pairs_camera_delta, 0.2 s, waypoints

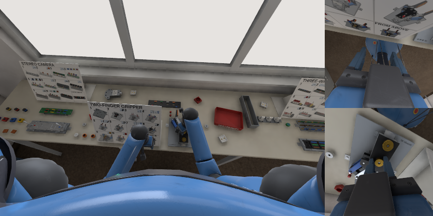R 139 150 854, 0 52 86, -87 42 -25, 27. L -101 224 781, 0 51 86, 100 6 -3, 72. Base. Camera 886, 0 -51 -86

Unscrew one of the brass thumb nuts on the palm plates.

R: position x=+0 y=+0 z=+0 rotation rx=+0.0 ry=+0.2 rz=+0.3 grip=-10 | L: position x=+0 y=+0 z=+0 rotation rx=+0.3 ry=+0.4 rz=+0.7 | base forward=+0 left=+0 turn_left=+0.0
